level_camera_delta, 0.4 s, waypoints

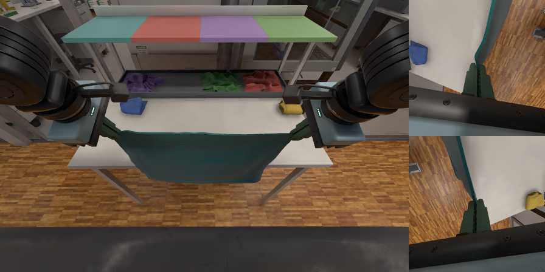R 224 275 223, 0 95 31, 0 -31 95, 2. L -218 273 225, 0 95 30, 0 30 -95, 3. Base. Head 0 52. Camera 1336, 0 78 62, 100 0 0

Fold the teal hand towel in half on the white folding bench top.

R500500500500500500498 L500500500500500500498 B500500500 E500500
